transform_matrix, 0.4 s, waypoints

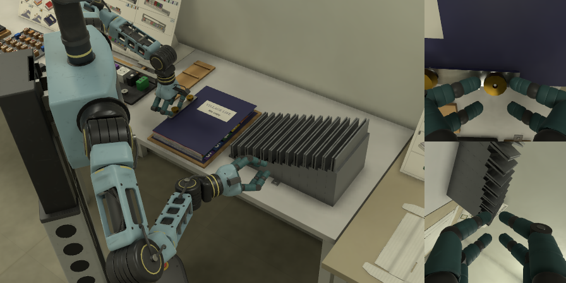R 443 -181 170, 96 23 -14, -5 65 76, 9, tips 19 -13 131, 19 13 131, -19 13 131, -19 -13 131. L 286 305 44, 0 0 -100, -78 -63 0, 32, tips 19 24 109, 19 -24 109, -19 -23 109, -19 23 109. Base. Camera 105 -1153 1211, 16 72 -67, 96 -27 -7
right matrix: -0.267 -0.047 0.963 0.443 0.727 0.646 0.233 -0.181 -0.633 0.762 -0.138 0.170; gripper: 0.009; thumb: 0.019 -0.013 0.131; index: 0.019 0.013 0.131; middle: -0.019 0.013 0.131; ring: -0.019 -0.013 0.131
left matrix: 0.631 -0.776 -0.002 0.286 -0.776 -0.631 -0.003 0.305 0.002 0.004 -1.000 0.044; gripper: 0.032; thumb: 0.019 0.024 0.109; index: 0.019 -0.024 0.109; middle: -0.019 -0.023 0.109; ring: -0.019 0.023 0.109
base: 0.000 0.000 0.000

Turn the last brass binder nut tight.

right matrix: -0.266 -0.047 0.963 0.442 0.727 0.646 0.233 -0.181 -0.633 0.762 -0.138 0.170; gripper: 0.008; thumb: 0.019 -0.012 0.131; index: 0.019 0.012 0.131; ring: -0.019 -0.012 0.131
left matrix: 0.740 -0.672 -0.002 0.284 -0.672 -0.740 -0.004 0.303 0.001 0.004 -1.000 0.044; gripper: 0.020; thumb: 0.019 0.017 0.109; index: 0.019 -0.017 0.109; middle: -0.019 -0.017 0.109; ring: -0.019 0.017 0.109
